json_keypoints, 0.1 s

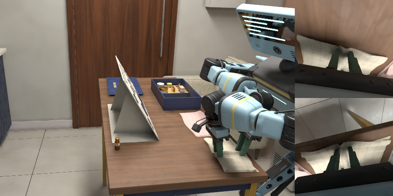R 371 136 16, 21 0 -98, 1 100 0, 24. L 460 130 16, -20 0 -98, -1 -100 0, 24. Base. Camera 931 1035 589, -19 -92 -35, -98 18 4
{"right": {"points": [345.5, 136.0, 133.2, 370.6, 113.9, 15.9, 370.9, 158.2, 16.0]}, "left": {"points": [484.7, 129.0, 133.1, 460.2, 107.3, 15.6, 460.7, 151.7, 15.7]}, "base": [0.0, 0.0, 0.000]}

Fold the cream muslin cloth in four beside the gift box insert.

{"right": {"points": [346.4, 135.7, 131.2, 371.4, 113.4, 13.9, 371.6, 157.3, 13.9]}, "left": {"points": [485.5, 129.8, 130.9, 460.3, 107.7, 13.6, 460.8, 151.8, 13.5]}, "base": [0.0, -0.1, 0.000]}
